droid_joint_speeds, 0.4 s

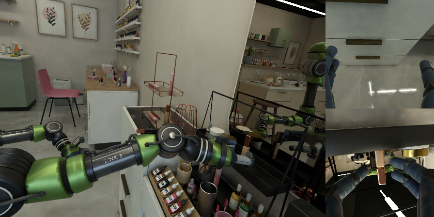R joints 0 38 68 -48 -35 -51, 913 -237 976, 95 25 -20, -25 97 1, 36, tips 0 -27 145, 12 26 147, -12 26 146. L joints 19 -17 105 58 -73 37, 502 226 675, 76 -5 -65, -8 -100 -2, 126, tips 0 75 145, 12 -74 147, -12 -74 147. Torso joints 495. Camera 503 -580 1231, 38 88 -30, 93 -36 11

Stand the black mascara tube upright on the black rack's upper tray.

[-0.08, -0.17, 0.36, 0.19, -0.33, 0.22, 0.72, 0.000, 0.000, 0.000, 0.000, 0.000, 0.000, 0.000, 0.000, 0.000, 0.00, 0.00, 0.00, 0.00, 0.00, 0.00, 0.00, 0.000, 0.000, 0.000, 0.000, 0.000, 0.000, 0.000, 0.000, 0.000, 0.000]
